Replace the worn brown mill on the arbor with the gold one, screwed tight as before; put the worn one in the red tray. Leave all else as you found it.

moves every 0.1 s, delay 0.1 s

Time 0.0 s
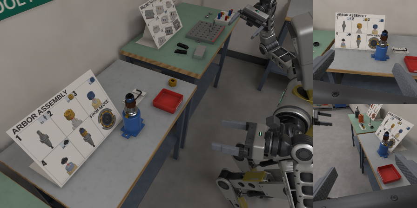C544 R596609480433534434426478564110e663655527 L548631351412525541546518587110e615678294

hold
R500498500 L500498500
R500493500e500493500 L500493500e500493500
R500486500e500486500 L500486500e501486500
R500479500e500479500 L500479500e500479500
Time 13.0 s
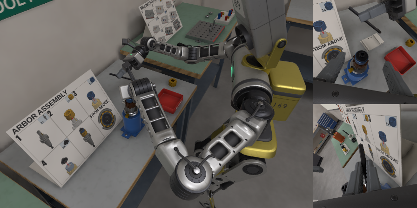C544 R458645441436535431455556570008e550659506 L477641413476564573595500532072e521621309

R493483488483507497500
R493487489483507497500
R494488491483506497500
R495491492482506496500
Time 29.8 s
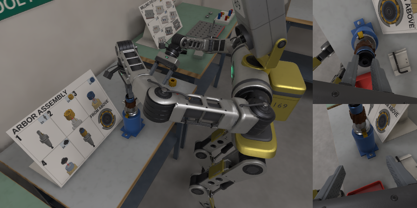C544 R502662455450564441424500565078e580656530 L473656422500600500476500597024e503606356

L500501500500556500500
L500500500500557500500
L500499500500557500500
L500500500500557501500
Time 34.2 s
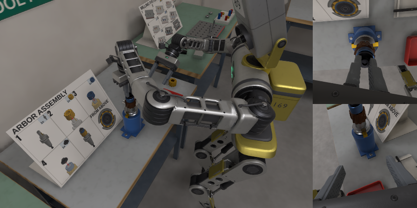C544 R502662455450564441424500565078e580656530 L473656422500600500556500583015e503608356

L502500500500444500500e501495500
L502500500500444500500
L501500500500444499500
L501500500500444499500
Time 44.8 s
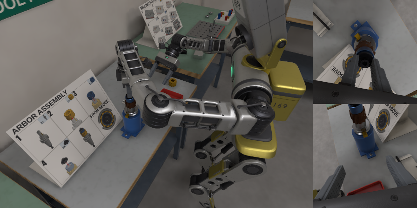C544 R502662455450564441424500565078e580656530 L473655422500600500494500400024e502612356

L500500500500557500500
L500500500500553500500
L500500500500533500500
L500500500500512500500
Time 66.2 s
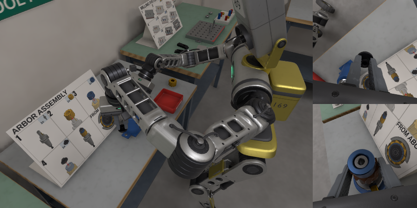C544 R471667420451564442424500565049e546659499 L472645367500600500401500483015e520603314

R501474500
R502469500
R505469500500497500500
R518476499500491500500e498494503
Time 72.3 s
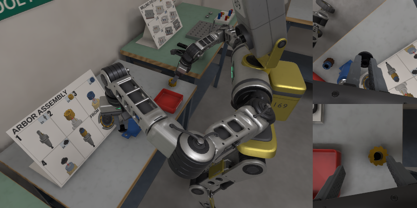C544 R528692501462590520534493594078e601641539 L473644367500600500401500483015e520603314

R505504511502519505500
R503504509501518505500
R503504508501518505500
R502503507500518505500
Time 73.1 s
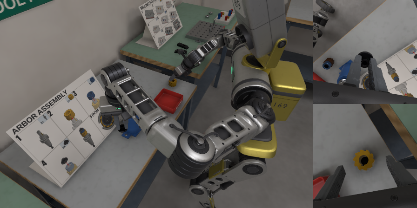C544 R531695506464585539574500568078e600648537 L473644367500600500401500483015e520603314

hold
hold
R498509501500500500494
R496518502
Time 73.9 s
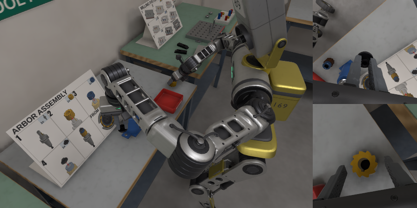C544 R527706509465585539574500567072e600652535 L473644367500600500401500483015e520603314

R496509504
hold
hold
R501499500500500500462
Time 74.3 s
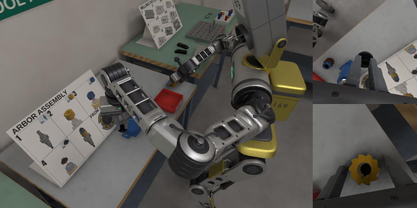C544 R526709510464585539574500567072e600653535 L473644367500600500401500483015e520603314

hold
R500500500
hold
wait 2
R499493500500499500500
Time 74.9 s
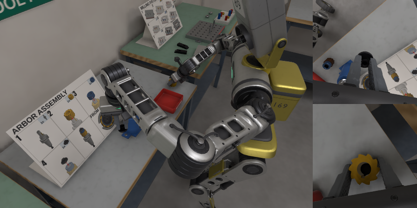C544 R526708510464585539574500567049e600653535 L473644367500600500401500483015e520603314

R499486499500497500500
R497479497500491500500
R495477494501485500500
R492476492501481500500
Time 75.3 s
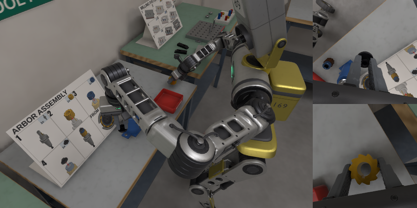C544 R525701508460585535565500576049e601649537 L473644367500600500401500483015e520603314

R490477489500480500500
R488477485499481500500
R486477483500481500500
R483477480500480501500
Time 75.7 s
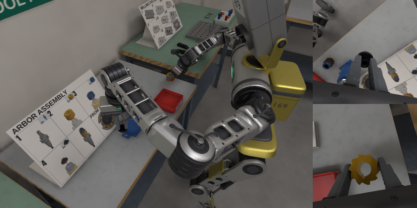C544 R520692502452585522541500591049e600644539 L473644367500600500401500483015e520603314

R482477478500480501500
R481478476500481500500
R479478474500481500500e476503497
R478478472500481500500
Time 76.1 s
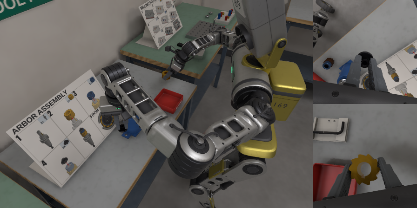C544 R512682492448585507513500599049e592645538 L473644367500600500401500483015e520603314

R478478471500481500500
R477478469500481500500
R476478468500480501500
R477479468500480501500
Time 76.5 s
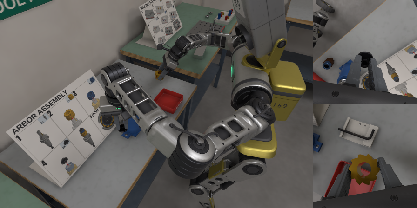C544 R502673479448585492484499599049e578647533 L472644367500600500401500483015e520603314

R477480467499481501500
R477480467499481500500
R477480467500481500500
R478481468500481501500
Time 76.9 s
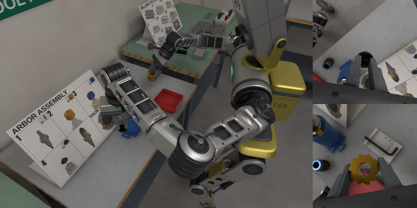C544 R492665465453585477456500590049e563647526 L472644367500600500401500483015e520603314

R479482468500481501500
R480482468500481500500
R481483469500481500500
R482484471500480501500
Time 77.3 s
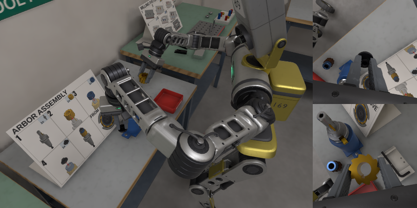C544 R484658451461585465433500574049e550643517 L472644367500600500401500483015e520603314

R483486473500480501500
R485488474499481500500
R488489476499481500500
R490490479500481501500
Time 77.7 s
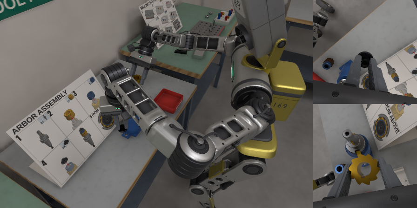C544 R477653439473585454414501551049e541639507 L472644367500600500401500483015e520603314

R492492482500481501500
R494495484500481500500
R496497487500482500500
R498498491500487501500
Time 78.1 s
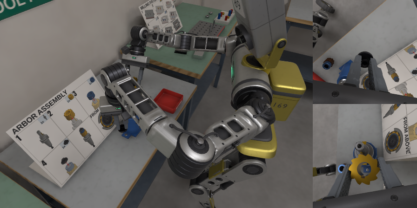C544 R475651432487585449403500525049e535635498 L472644367500600500401500483015e520603314

R500499496500491501500
R500499499
hold
hold
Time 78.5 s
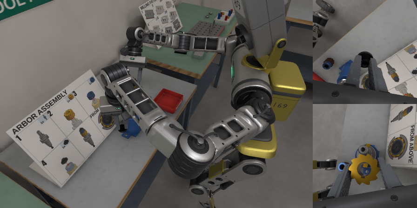C544 R474651431490585448402499517049e535634496 L472644367500600500401500483015e520603314

hold
R499501494
R497502486500499499500
R496503477
R495504473500499500500
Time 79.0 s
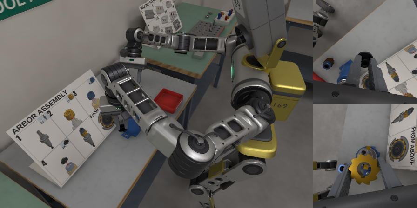C544 R474652427492585448401500517049e533633492 L472644367500600500401500483015e520603314

R497507481
R499508491
hold
R500501500
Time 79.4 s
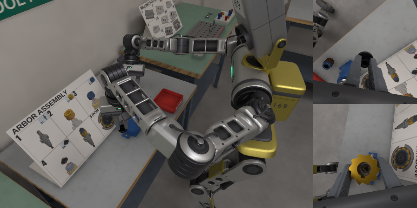C544 R473655420492585448401500516049e532634488 L472644367500600500401500483015e520603314

hold
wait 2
R500501500
R500504500
R501505500
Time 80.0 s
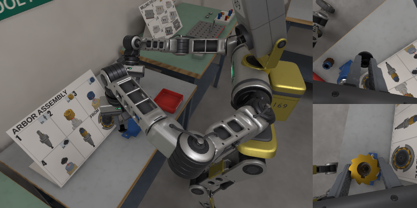C544 R473656420492585448401500516049e532635488 L473644367500600500401500483015e520603314

R501505501
R500506500
R500505500
R500504500
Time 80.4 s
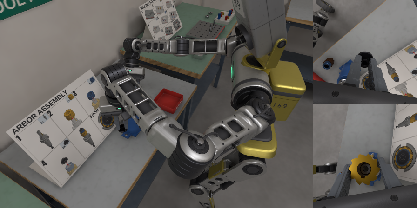C544 R473659420492585448401500516049e532636489 L472644367500600500401500483015e520603314

R500504501
R500505500
R500505500
R500505500
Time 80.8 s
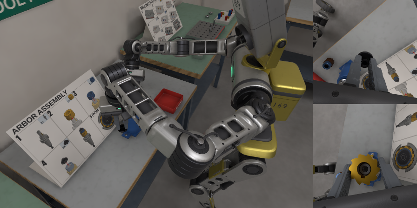C544 R473661420492585448401500516049e533638489 L473644367500600500401500483015e520603314

R500505500
R500505500
R500505500
R500505500
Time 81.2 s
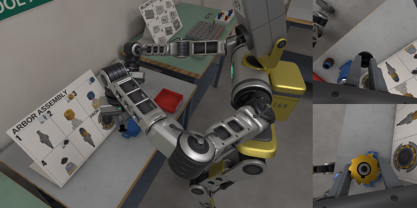C544 R473663420492585448401500516049e533639489 L473644367500600500401500483015e520603314

R500505500
R500505500
R500505500
R500505500
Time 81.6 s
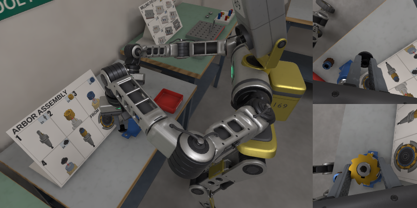C544 R473666420492585448401500516049e533640489 L473644367500600500401500483015e520603314

R500504500
R500504500
R500504500
hold
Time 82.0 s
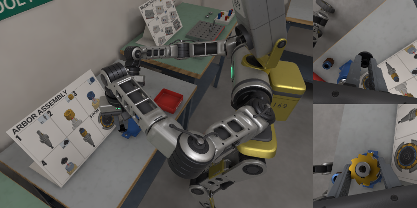C544 R473668420492585448401500516049e534641489 L473644367500600500401500483015e520603314

hold
R500501500500500500519
hold
hold
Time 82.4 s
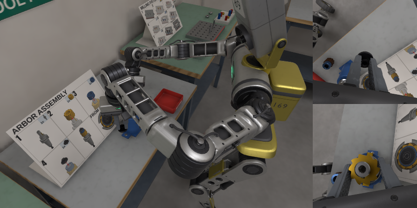C544 R473668420492585447401500516065e534641489 L473644367500600500401500483015e520603314

hold
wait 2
R501495504
R502488509
R506482516500504501500
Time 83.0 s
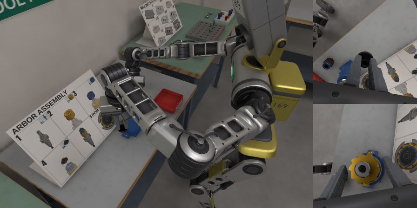C544 R473667421492585448401500516068e534641491 L473644367500600500401500483015e520603314

R512482522500509502503
R523497523498511503500
R531515520497510503495
R535527514497508502500e533531531
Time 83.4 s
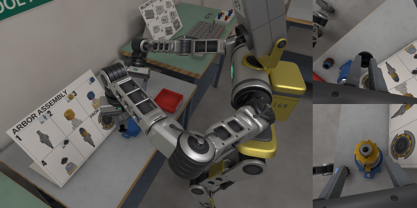C544 R480664430482583448404497528071e542645505 L473644367500600500401500483015e520603314

R536530508496507502500
R537531503495505501500
R536531500495504501500
R534531495494503501500
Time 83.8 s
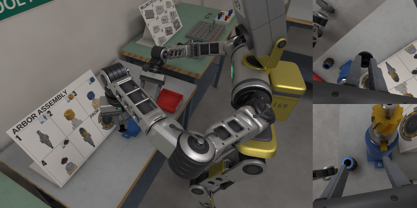C544 R495676433475580445407496537066e557657515 L473644367500600500401500483015e520603314

R530530491493503500500
R520523490493502500500
R509515491495501500500
R503508495497500500500
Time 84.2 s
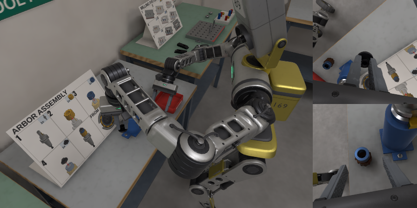C544 R506687430472574439409499541066e567664517 L473644367500600500401500483015e520603314

hold
hold
hold
R498503497500500500492
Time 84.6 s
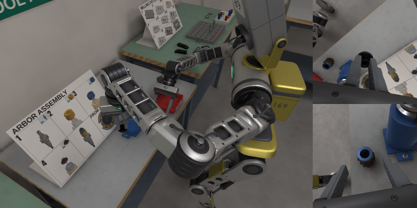C544 R506689429472573437409500541066e567665517 L473644367500600500401500483015e520603314

R496508492
R494515487
R492519484
R493518483
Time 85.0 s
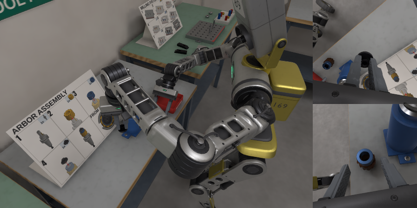C544 R504693425472573437409500541058e565668513 L473644367500600500401500483015e520603314

R494516486
R495512490
R496509492
R498505496
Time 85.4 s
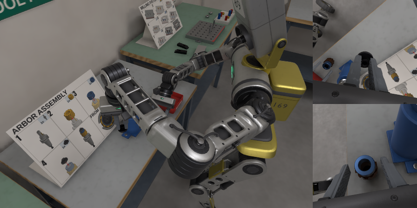C544 R502699420472573437409500541058e563671508 L473644367500600500401500483015e520603314

hold
R500500500
R500500500500500500466
hold
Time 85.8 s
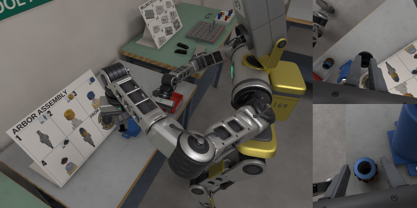C544 R502700419472573437409500541054e563671508 L473644367500600500401500483015e520603314

hold
hold
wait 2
R500493500
R500483500500501500500
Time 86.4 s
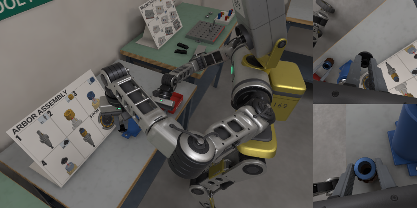C544 R502700419472573438409500541038e563670508 L473644367500600500401500483015e520603314

R498469500500502500500
R496458501500503500500
R493451501500504500500
R491450501500505500500
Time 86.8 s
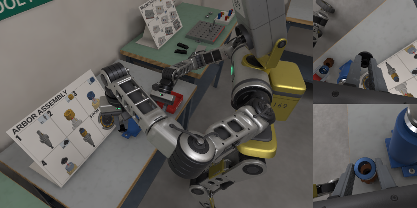C544 R500686419470573439410500545038e558665508 L473644367500600500401500483015e520603314

R487451501500505500500
R483452502500505500500
R477455502500506500500
R472458502500506501500
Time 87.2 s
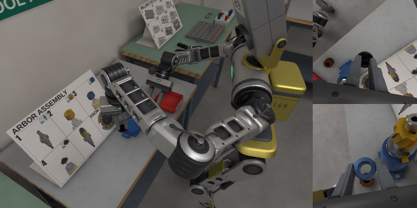C544 R494665420465573441414500551038e548655506 L473644367500600500401500483015e520603314

R466463502500507501500
R461470502500508500500
R461485501499509500500
R466500501499509501500
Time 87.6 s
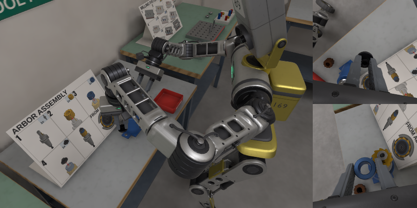C544 R479651420459573445420500560038e539646499 L473644367500600500401500483015e520603314

R479509501500507501500
R492511501
R499508500
hold
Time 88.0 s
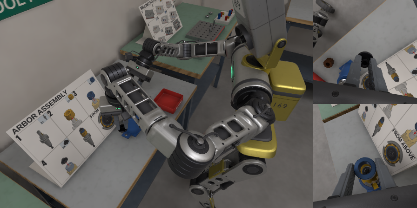C544 R472654420455573449425500566038e539647497 L473644367500600500401500483015e520603314

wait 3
R501500500
R501501500
R501502501
R501504501
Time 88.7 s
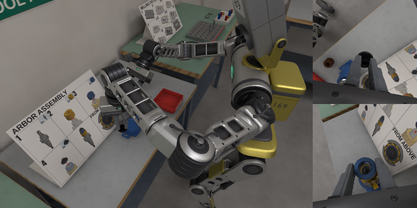C544 R472655420455573449425500566038e539647498 L473644367500600500401500483015e520603314

R501505500
R500505499
R500506500
R500507500
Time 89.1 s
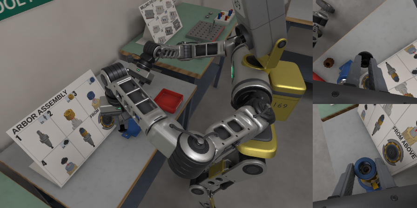C544 R472657420454573449425500566038e540649498 L473644367500600500401500483015e520603314

R500505500
R500505500
R500505501
R501504501
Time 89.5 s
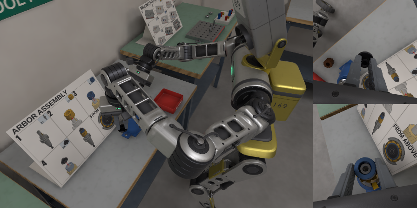C544 R472660420455573449425500566038e540650498 L473644367500600500401500483015e520603314

R501502500
hold
hold
R500500500500500500520
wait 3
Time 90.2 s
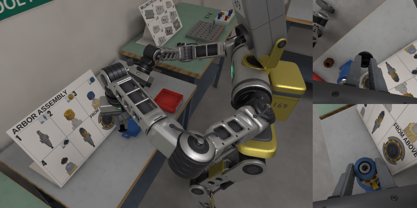C544 R472660421454573448425500566038e541650498 L473644367500600500401500483015e520603314

hold
hold
hold
hold
R504495504 L500500504500502500500
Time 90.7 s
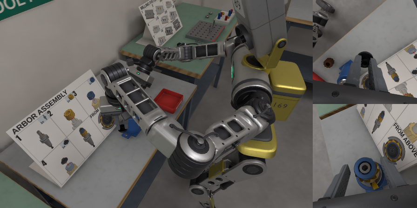C544 R472660421454573449425500566058e541650498 L473644367500600500401500483015e520603314

R508490510 L499500509500504500500
R511489521502497499500 L498500522500507500500
R512494532503494499505 L497500534500508500500
R510507540503493499500 L498500543500507500500
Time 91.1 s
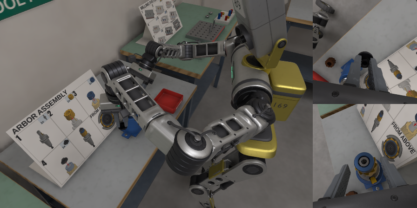C544 R475657427456574449423499564059e543648505 L472645373500600500400500491015e516602320

R507521544503494498496 L499501547500506500500
R504528544504495498500 L500501547500505500500
R502529543504496498500 L500501547500504500500
R502530543503496498500 L502502547500504501500
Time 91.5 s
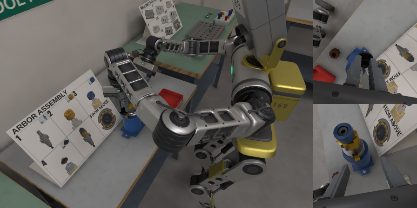C544 R478665445462577449418497557059e553651515 L471645393500600500400500499015e509600335

R501531543503496497500 L503503547501504501500e491495538
R500532543503497497500 L504504546501503500500
R500531541504497497500 L505506544500502500500
R500533540505497497500 L505510534500502500500
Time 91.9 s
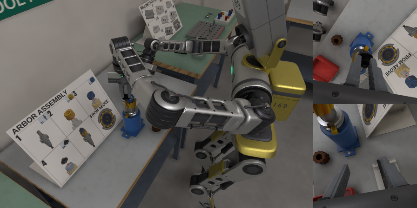C544 R478679464468581451415498553059e560653520 L472646413500600500400500504015e505599352

R499532536505497496500 L503513523
R498526524505497495500 L501513511501501500500
R498519511504498496500 L500511504
R499510504503499498500 L500506499
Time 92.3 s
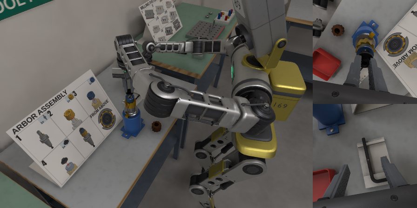C544 R477691476475586455413500549059e560653520 L473651422500600500400500506015e504602357

hold
hold
L500500500
hold
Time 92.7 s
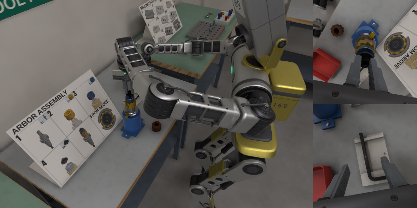C544 R477692477476587456412500548059e559653520 L473653422500600500400500506015e504602356

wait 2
L500502500
L500503500
L500504500
L500503500
